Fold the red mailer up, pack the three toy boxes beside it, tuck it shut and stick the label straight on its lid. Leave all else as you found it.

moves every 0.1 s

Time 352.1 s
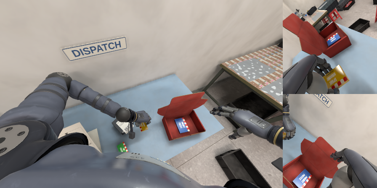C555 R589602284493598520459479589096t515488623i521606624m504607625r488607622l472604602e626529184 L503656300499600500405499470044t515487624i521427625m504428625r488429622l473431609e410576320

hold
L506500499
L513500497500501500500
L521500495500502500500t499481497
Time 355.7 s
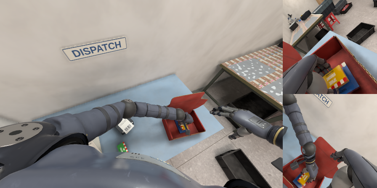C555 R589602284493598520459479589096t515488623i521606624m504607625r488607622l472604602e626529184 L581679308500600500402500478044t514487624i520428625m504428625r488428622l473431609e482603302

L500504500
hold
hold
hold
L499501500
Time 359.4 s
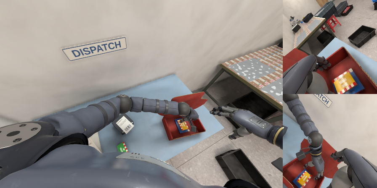C555 R589602284492598520459479589096t515488623i521606624m504607625r488607622l472604602e626529184 L579658308500600500402500478080t515500625i521406626m504405625r488405622l473405607e476601308

L481483490
L472486486499501500500
L466490484e469502509
L465493484
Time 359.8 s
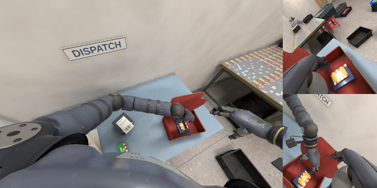C555 R589603284492598520459479589096t515488623i521606624m504607625r488607622l472604602e626530184 L568652302501600500402501479080t515500625i521406626m504405625r488405622l473405607e466602311

L470497486
L478500488
L489500494
hold
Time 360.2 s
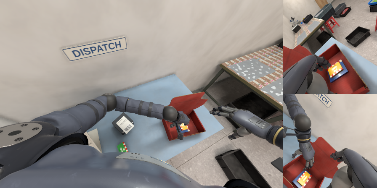C555 R589603284493598520459479589096t515488623i521606624m504607625r488607622l472604602e626529184 L560652298501600500402500479080t515500625i521406626m504405625r488405622l473405607e457603312

hold
hold
B498500500
B490500500
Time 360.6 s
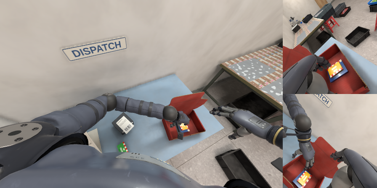C555 R589603284492598519459479589096t515488623i521606624m504607625r488607622l472604602e626529184 L560652298500600499402500479080t515500625i521406626m504405625r488405622l473405607e457603311

B476500500
B461500500
B450500500
B443500500
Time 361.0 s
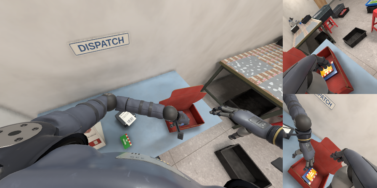C555 R589603284492598519459479589096t515488623i521606624m504607625r488607622l472604602e626529187 L560652298500600499402500479080t515500625i521406626m504405625r488405622l473405607e458603314

B441500500
B444500500
L500501502 B452500500
B463500500
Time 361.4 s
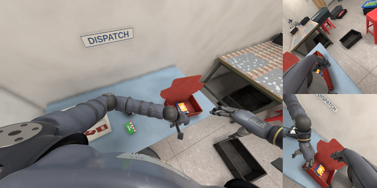C555 R589602284493598520459479589096t515488623i521606624m504607625r488607622l472604602e627530187 L560652298500600500402500479080t515500625i521406626m504405625r488405622l473405607e458603315

B477500500
hold
B499500495
B501500486
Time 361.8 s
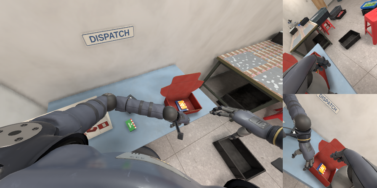C555 R589603284493598520459479589096t515488623i521606624m504607625r488607622l472604602e626529184 L560652298500600500402500479080t515500625i521406626m504405625r488405622l473405607e457603311

B500500476
B500500468
R500499495 B500500460
L501500498 B500500452
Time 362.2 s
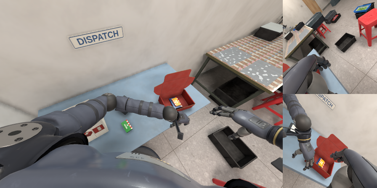C555 R589603284493598520459479589096t515488623i521606624m504607625r488607622l472604602e626529187 L560652298500600500402500479080t515500625i521406626m504405625r488405622l473405607e456603312

B500500445
B500500439
B500500434
R501499498 L500499498 B500500428
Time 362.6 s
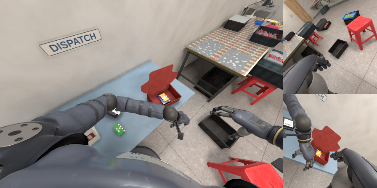C555 R589603284492598519459479589096t515488623i521606624m504607625r488607622l472604602e627529187 L560652298500600499402500479080t515500625i521406626m504405625r488405622l473405607e455603310

B500500424
B500500420
R499500500 B500500418
R499500500 B500500417
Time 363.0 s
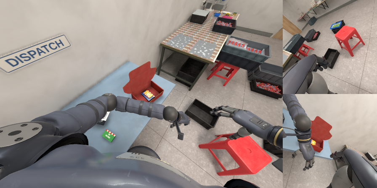C555 R589603284493598520459479589096t515488623i521606624m504607625r488607622l472604602e627529188 L560652297500600499402500479080t515500625i521406626m504405625r488405622l473405607e455603310

B500500416
B500500416
B500500417
B500500420
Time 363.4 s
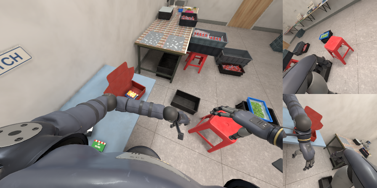C555 R589603284492598520459479589096t515488623i521606624m504607625r488607622l472604602e626529188 L560652298500600500402500479080t515500625i521406626m504405625r488405622l473405607e455603310

B500500423
B500500427
B500500432
B500500438
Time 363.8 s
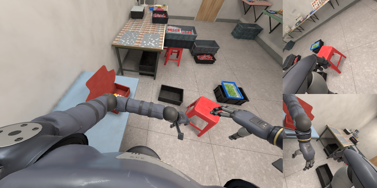C555 R589603284492598520459479589096t515488623i521606624m504607625r488607622l472604602e626529187 L560652298500600500402500479080t515500625i521406626m504405625r488405622l473405607e455603311

B500500444
B500500451
R499500501 B500500458
B500500467
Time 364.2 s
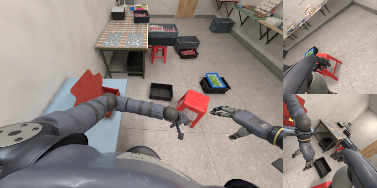C555 R589603284492598520459479589096t515488623i521606624m504607625r488607622l472604602e626529186 L560652298500600500402500479080t515500625i521406626m504405625r488405622l473405607e456603311

L499500501 B500500475
B500500484
R499500501 B500500492
L499500501 B504500498
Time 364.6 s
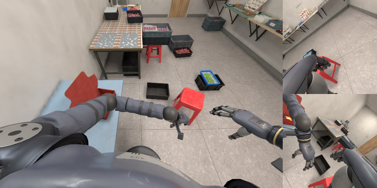C555 R589603284492598520459479589096t515488623i521606624m504607625r488607622l472604602e626529184 L560652298500600500402500479080t515500625i521406626m504405625r488405622l473405607e457603312

B511500501
B520500501
B529500501
B538500500
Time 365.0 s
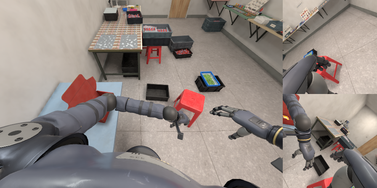C555 R589603284493598520459479589096t515488623i521606624m504607625r488607622l472604602e625529183 L560652298500600500402500479080t515500625i521406626m504405625r488405622l473405607e457603310

B545500500
B552500500
B558500500
B563500500
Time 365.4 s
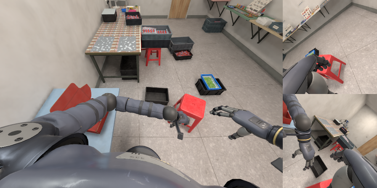C555 R589603284493598520459479589096t515488623i521606624m504607625r488607622l472604602e625529182 L560652298500600500402500479080t515500625i521406626m504405625r488405622l473405607e457603309

R500500502 B567500500
L500500501 B570500500
B571500500
B571500500
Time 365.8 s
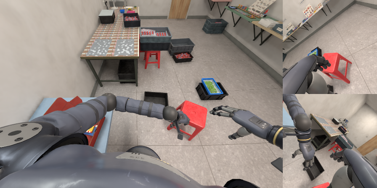C555 R589603284493598520459479589096t515488623i521606624m504607625r488607622l472604602e625529180 L560652298500600499402500479080t515500625i521406626m504405625r488405622l473405607e456603308

B570500500
B567500500
B564500500
B559500500
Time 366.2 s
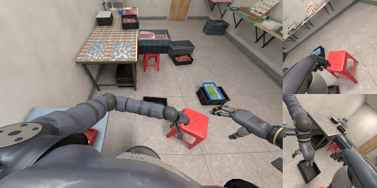C555 R589603284493598519459479589096t515488623i521606624m504607625r488607622l472604602e625529181 L560652298500600499402500479080t515500625i521406626m504405625r488405622l473405607e456603308

B553500500
B546500500
B539500500
B531500500
